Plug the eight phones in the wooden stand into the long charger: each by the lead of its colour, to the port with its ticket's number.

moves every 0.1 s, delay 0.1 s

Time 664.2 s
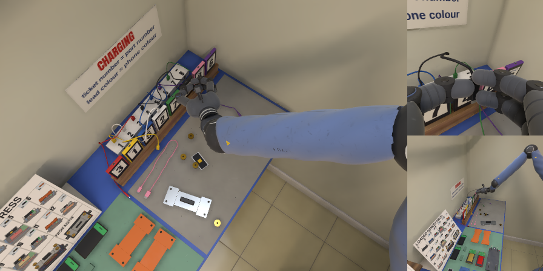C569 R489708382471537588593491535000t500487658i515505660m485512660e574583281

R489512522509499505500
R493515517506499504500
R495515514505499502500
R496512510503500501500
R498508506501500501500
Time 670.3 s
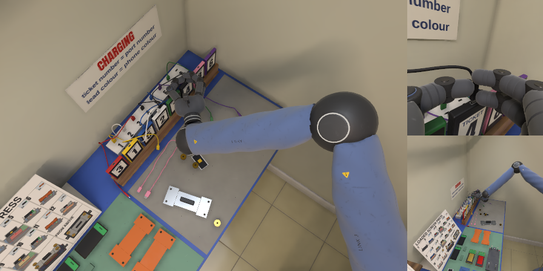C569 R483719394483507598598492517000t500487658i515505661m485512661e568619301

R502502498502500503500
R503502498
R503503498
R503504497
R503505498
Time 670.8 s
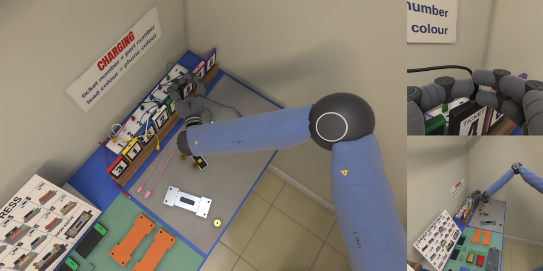C569 R484719393483505598598494517000t500487658i515505661m485512661e569622302

R503505498
R503505498
hold
hold
R502504498
hold
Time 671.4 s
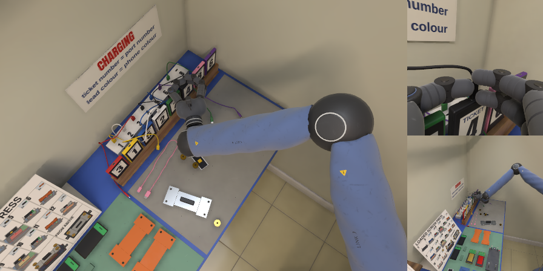C569 R484720393483504598598495517000t500487658i515505661m485512661e568622303

hold
R503505498
R503505497
R502506497
hold
hold
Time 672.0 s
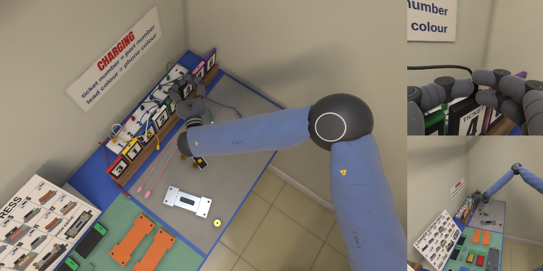C569 R484720393483504598598495517000t500487659i515505661m485512661e569623303

R502503499t500509495i500492495m500492495
R502501499t500504497i500498497m500497497
R502500499t500495499i500510499m500505498
R503500498t500488501i500518500m500511498
R503499495t500487503i500517500m500512500
R503496490t500492501i500512500m500512501
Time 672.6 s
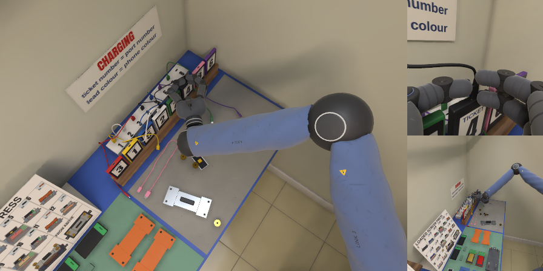C569 R484721393483505598598494517015t500480659i515517660m485517659e569622303

R504492484i500505500m500505501
R505490479498499498500t500500499i500501500m500501500e506493499
R505489479492495495500e512469490
R505486482487492493500m500499500e516446479
R506485483484489491500e524439474
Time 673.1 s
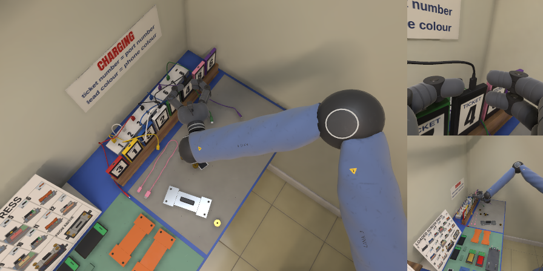C569 R486718384479513597597491523027t500475659i515524660m485525660e575609298

R506486485483486490500e528442472
R505490488486487492500
R503493492490491495500
R501496497494495498500
hold
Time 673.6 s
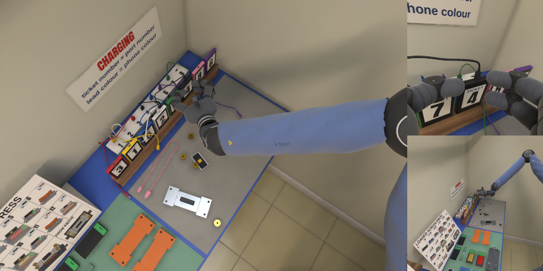C569 R487714378465537586590486542027t500475659i515524660m485524660e585589288

hold
R502498498
hold
hold
R504497498496499500500t500505500i500495500m500495500
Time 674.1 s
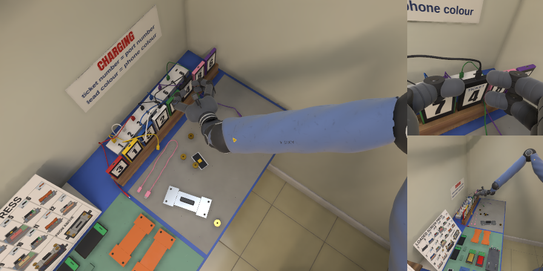C569 R487713378464538585589487543027t500475659i515524660m485524660e586588287

R508496496490497501500
R514492494483495502500t500500499i500499500m500499500
R518489492477493502500t500501499i500499499m500499499
R521487490473492502500t500501500i500499500m500498500
R522489490471491502500t500501500i500498500m500498500
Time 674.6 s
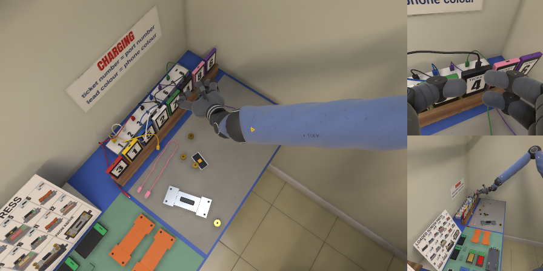C569 R493712375457558569586502552020t500478658i515520660m485521660e603579282

R522495491471493500500t500502499i500497499m500497499
R521502492473495497500t500499500i500501500m500501500
R521515491475499490500t500501500i500499500m500499500
R521525491477502483500t500500501i500501501m500500501
R520531492478505479500
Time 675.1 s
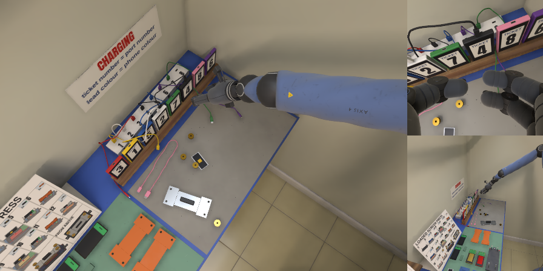C569 R504715369459586531583522551017t500479658i515519660m485519660e609579282

R519534492480506477500
R517537494483505478500
R513541495485505480500e442536521
R505546500490504486500e454544525
R497548504495502492500e463545524
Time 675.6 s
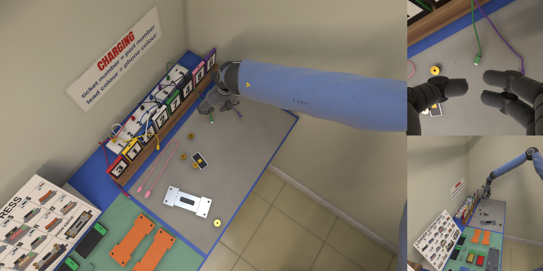C569 R514736366495600503592504538017t500479659i515519660m485518660e584591289

R494539505
R494525503
R498510500500500500500
hold
hold
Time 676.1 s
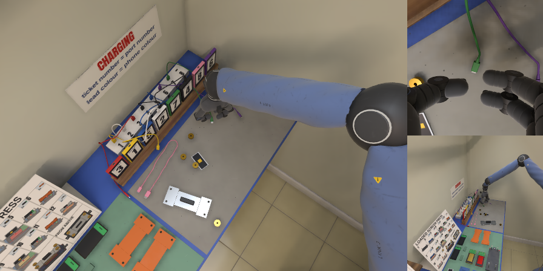C569 R511752367500600499593501538017t500479659i515519660m485518660e577601294

hold
R501499500
hold
R501499500
hold
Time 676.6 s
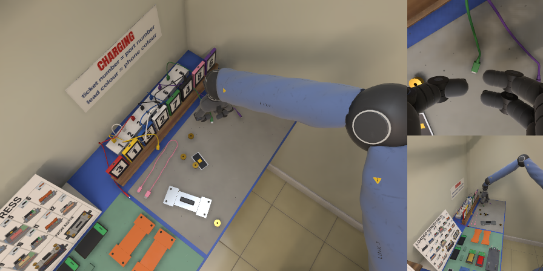C569 R511752368499600500593501538017t500479659i515519660m485518660e577601294

hold
hold
R501501501502501502500
R501505503505503503500
R501511506507504505500
R500515507509505506500
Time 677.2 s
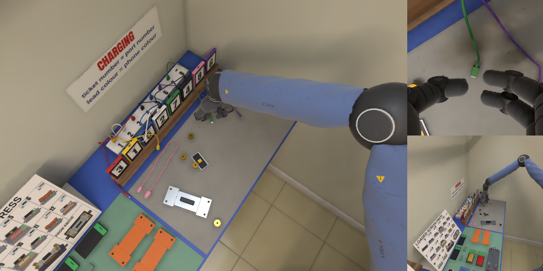C569 R511755370495600506594502534017t500479659i515519660m485518660e580602295

R500517507509505506500
R499515505507504505500
R499512503
R500509502
R500506500501500501500
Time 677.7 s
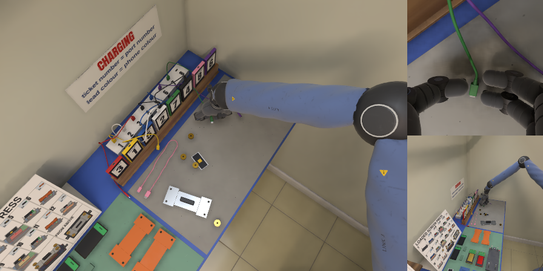C569 R510763373490598515595505529017t500479659i515519660m485518660e583606298

R500503500
R501500499
R502499499
hold
hold
hold
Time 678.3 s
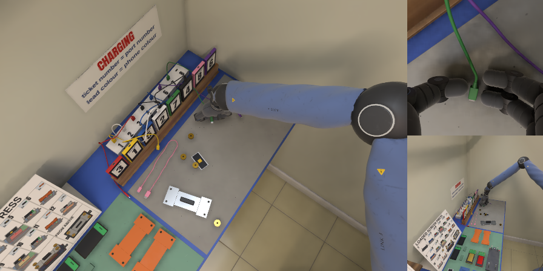C569 R509764373489598516595506529017t500479659i515519660m485518660e583607299

hold
hold
hold
R501498498
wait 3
R501497499t500505500i500495500m500495500
R501496499
Rt500505500i500495500m500495500
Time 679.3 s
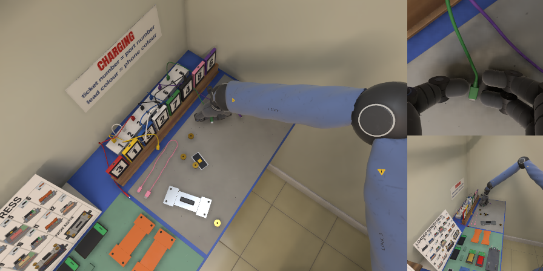C569 R509764373489598516595506529010t500483659i515516660m485515660e583606299

Rt500504500i500495500m500495500
Rt500503500i500495500m500495500
Rt500501500i500495500m500498500
Rt500499499i500495500m500500499
Ri500494499
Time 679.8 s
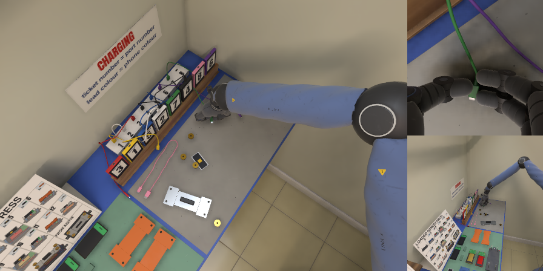C569 R509764373489598516595506529003t500485659i515510661m485512661e583606299

Ri500494499
Rt500501500i500499499m500499500
Rt500503499i500499499m500497499
R501497499t500504498i500499498
R501495499t500504498i500498498
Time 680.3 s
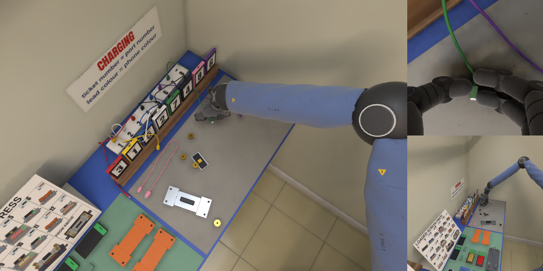C569 R509763373489598516595506529002t500485659i515507660m485512660e583606298

R501492499t500504498i500497498m500496498
R501490499t500505498
R501488500
R501486500
R501483499m500495498
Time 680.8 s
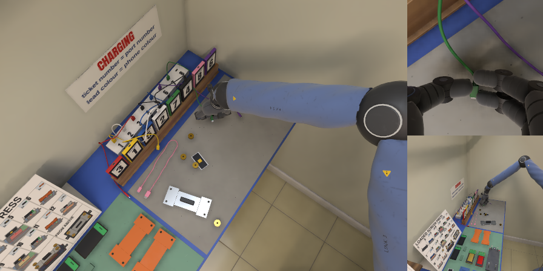C569 R510759373489598516595506529002t500485659i515507660m485513661e584603297

R501481499
R501480499i500497498
R501487499
R500494499
R500499500
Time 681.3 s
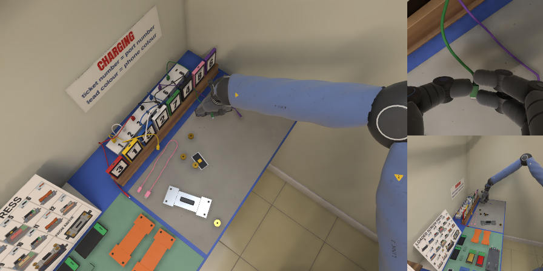C569 R510752373489598516595506529002t500485659i515507660m485513661e585599295

hold
hold
hold
R505494493501499501500t500507496i500495497m500493496
R509490486501496503500t500509495i500493497m500492496
